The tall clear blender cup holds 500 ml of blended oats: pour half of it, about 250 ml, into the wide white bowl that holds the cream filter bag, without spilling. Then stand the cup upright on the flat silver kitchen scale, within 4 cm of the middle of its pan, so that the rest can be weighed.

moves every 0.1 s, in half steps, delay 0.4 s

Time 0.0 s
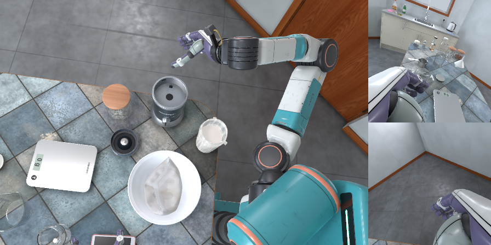C570 R519683368421560491518537591093t515490622i521603619m504605623r487605619l472601598e623679370 L475699241492558581598488518093t515510622i521397619m504395623r487394619l472399598e512730152

hold
Rt500498500i500502499
Rt500491498i500510495m500506497r500503499
Rt500482493i500519488m500512493r500507496l499506496
Rt501477486i500522484m500519487r500519487l498513490
Rt500482486i500516486m500518485r500521485l497519482
Rt499489489i500510489r500517487l497517482
Rt500496494m500509491r500507493
Rr500505494
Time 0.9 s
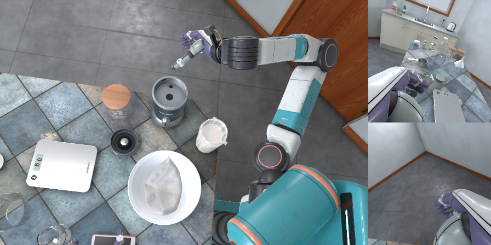C570 R519683368421560491518537591093t515474616i521620609m504616616r487613615l471607595e623679370 L475699241492558581598488518093t515510622i521397619m504395623r487394619l472399598e512730152

Ri500501500m500502500r500501498l501500500
R500498504500498500500t500503502i500496504m500496505r500494506l502496505
R502498512499496502500t499507504i500493507m500492508r500489510l503493509
R502498522500490504500t500509508i500490509m500489509r500489509l503491510
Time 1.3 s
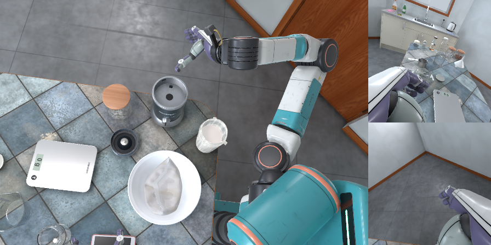C570 R519683368421560491518537591093t515463605i521630599m504630604r487629603l468623578e623679370 L475699241492558581598488518093t515510622i521397619m504395623r487394619l472399598e512730152

R504498534502484507500t500511509i500489509m500494505r500496503
R509500542500478511500t500504505i500494504m500494504r500497502l501497503 L502498501
R515504549499472513500t500502502i500496503l500499501
R521510545499470513500t500504503i500498501m500499501
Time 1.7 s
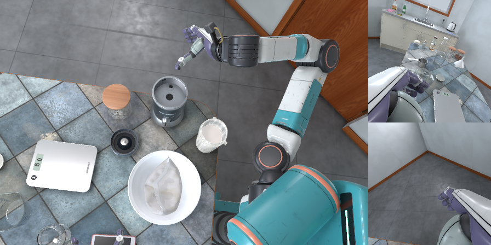C570 R519682371420559487513537592093t515468609i521624605m504624610r487621609l470617585e625680369 L474699241492558581598488518093t515510622i521397619m504395623r487394619l472399598e512730152

R527516536501468513500t501513506i500493504m500497501
R533522526501468513500t500500499i500499501m500499501
R538528517500468515500t500502501i500499501m500498501
R542534508500468515500t500510504i500495502m500495502
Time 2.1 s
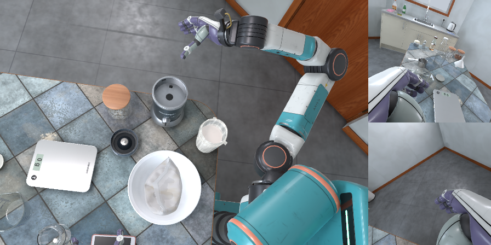C570 R521683380420552471491538592093t515474615i521617610m504619614r487619611l471614589e636687365 L475699241492558581598488518093t515510622i521397619m504395623r487394619l472399598e512730152

R543538500501468513500t499500500i500501500m501500500
R546542492501466513500t500496497i500503498m500502499
R551546486499466513500
R553550480499466513500e521576469
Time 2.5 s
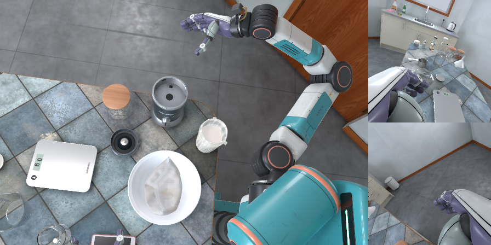C570 R528688383423544453467535588093t515479617i521615612m504617615r487618611l471614589e643695361 L475699241492558581598488518093t515510622i521397619m504395623r487394619l472399598e512730152

R553552474501466513500e514576469
R551554469501466513500e511572468
R551556464501466513500
R552556460501468513500 L503498499
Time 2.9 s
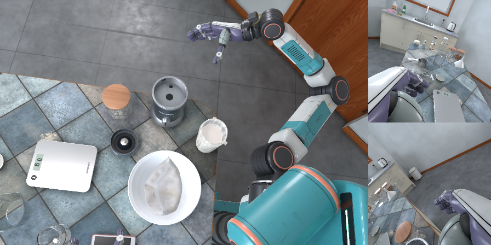C570 R540699379435535433440530574093t515477616i521617611m504618615r487618611l471614589e650714354 L475699241492558581598488518093t515510622i521397619m504395623r487394619l472399598e512730152

R547560456499468513500
R535554460499470513500 L498500499
R523542468501474509500 L500500500
R519534473502478507500e523468490
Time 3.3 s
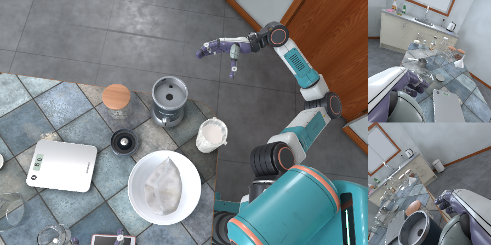C570 R553711370450529418420521557093t514477615i521617611m504618614r487618611l471614589e652729346 L475699241492558581598488518093t515510622i521397619m504395623r487394619l472399598e512730152

R520536471501478509500e544420492
R525546463500476511500e535428492
R525554458499472513500e512474496
R518556455499468513500e495510502
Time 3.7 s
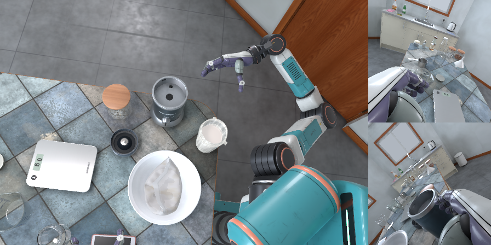C570 R559721362465525410409514539093t514477615i521617611m504618614r487618611l471614589e654732341 L474699241492558581598488518093t515510622i521397619m504395623r487394619l472399598e512730152

R509554456502470512500 L500498500
R502550458502482507500e498508499
R498544461e510482495
R498532471e510478497
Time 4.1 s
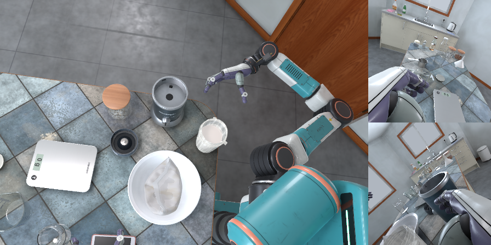C570 R564732352483522404402505519093t514477615i521617611m504618614r487618611l471614589e658725340 L475699241492558581598488518093t515510622i521397619m504395623r487394619l472399598e512730152

R496518483e504488500
R496508494
hold
hold
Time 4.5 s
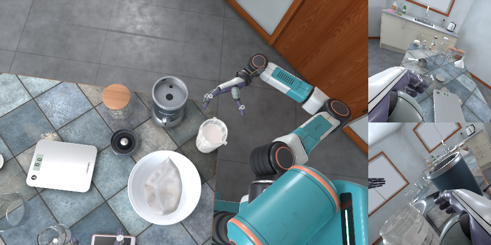C570 R565742344490522403401502511093t514477615i521617611m504618614r487618611l471614589e659724340 L475699241492558581598488518093t515510622i521397619m504395623r487394619l472399598e512730152

R501500498
R497504492
R491510486
R483520472
R475530460
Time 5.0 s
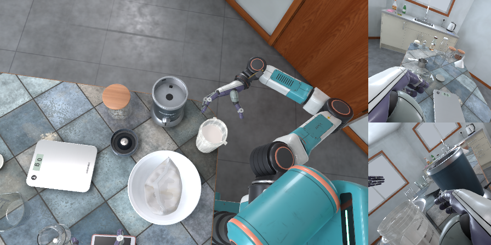C570 R564743343490522403401502511093t514477615i521617611m504618614r487618611l471614589e659724340 L475699241492558581598488518093t515510622i521397619m504395623r487394619l472399598e512730152

R471530452e499498504
R472528450e496478516
R476524447e498484510
R482520448t501502501i500499501m500499501r500499501e500490504
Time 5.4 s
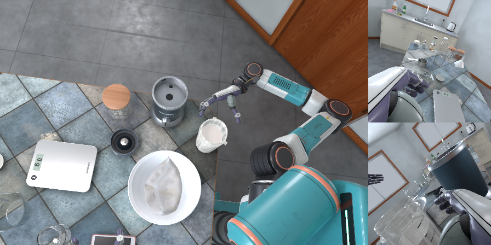C570 R560748337490522403401502511093t514477615i521617611m504618614r487618611l471614589e658726339 L475699241492558581598488518093t515510622i521397619m504395623r487394619l472399598e512730152

R488510459t501505502i500496503m500496503r500495503l500498502e504490501
R494502472
R499500487i500495503m500495503r500495503l500497503
Rt500502501i500496502m500496502l500496503
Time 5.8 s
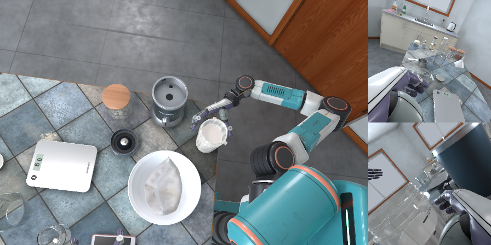C570 R555753327490522403401502511093t514477615i521617611m504618614r487618611l471614589e658723341 L475699241492558581598488518093t515510622i521397619m504395623r487394619l472399598e512730152

Rl500496503
Rt500502501i500496503m500496503r500497502l500495504
Rt500502501r500497502l500495504
Rt500503502i500496503m500496503r500496502l501495504
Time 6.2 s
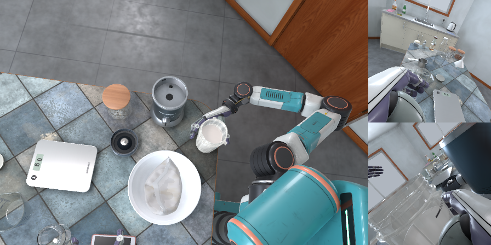C570 R554754322490522403401502511093t515482617i521612614m504613618r487613615l471611591e658722342 L475699241492558581598488518093t515510622i521397619m504395623r487394619l472399598e512730152

Rt500503502i500494503m500495503r500496502l501495503
Rt500503502i500494503m500495502r500496502l500495503
Rt500503502i500498501m500494501
Rt500504502m500495500r500497501
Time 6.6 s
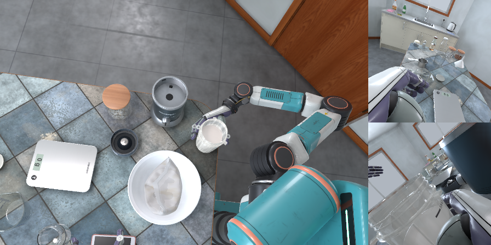C570 R554754322490522403401502511093t515484619i521607617m504609621r488609617l471605597e658722341 L475699241492558581598488518093t515510622i521397619m504395623r487394619l472399598e512730152

Rt500505501m500496500r500496501
Rt500505501m500495500r500494500
Rt500504500m500495500r500495500
Rm500495500r500495500
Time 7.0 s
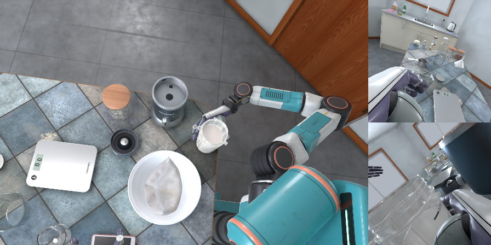C570 R554754322490522403401502511093t515488621i521605618m504602623r488605619l471600599e658722342 L475699241492558581598488518093t515510622i521397619m504395623r487394619l472399598e512730152

Rt500504500m500495500r500495500
Rt500504500m500495500r500495500
Rt500504500m500495500r500495500l500503498
Rt500504500m499500500r500495500
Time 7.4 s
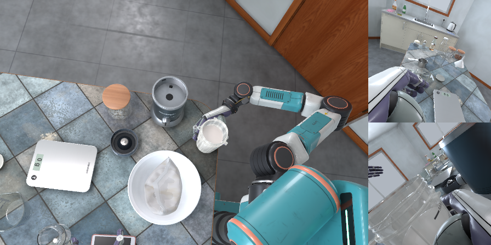C570 R554754322490522403401502511093t515493622i521606618m504597623r488599619l471600599e658722341 L475699241492558581598488518093t515510622i521397619m504395623r487394619l472399598e512730152

Rt500507501i500495502m500498500r500499500
Rt501525500i500486504m500493500r500499500l500502499
Rt502542496i499477505m501487499r500499500l500501500
Rt502547493i499476505m500485499r500496501
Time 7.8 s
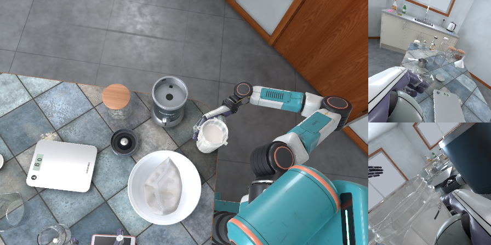C570 R554754322490522403401502511087t515497622i521606618m504593623r488593619l471602598e658722341 L475699241492558581598488518093t515510622i521397619m504395623r487394619l472399598e512730152

Rt502547492m500485499r500492501l501498501
Rm500485499r500492501l501497502
Rr500494500
Rl500499500
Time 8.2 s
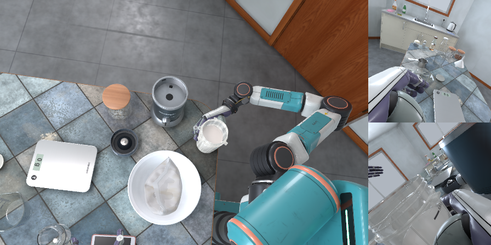C570 R554754322490522403401502511082t515499622i521601620m504592623r488593619l471603597e658722341 L475699241492558581598488518093t515510622i521397619m504395623r487394619l472399598e512730152

hold
Rt503548491r500496500l500498501
Ri500480503r500497500
hold
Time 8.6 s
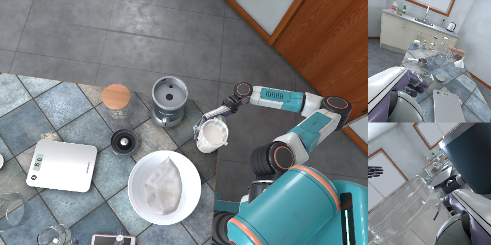C570 R554754322490522403401502511082t515499623i521600620m504591623r488592620l472600599e658722342 L475699241492558581598488518093t515510622i521397619m504395623r487394619l472399598e512730152

R501494498t502548491r500498500l500502499 L503496499
R501484498e500480504 L503486499e501490503
R501468498e502462507 L502470501e502476505
R503456499t507548491r500496501l500499500e502452507 L502458501e503464508
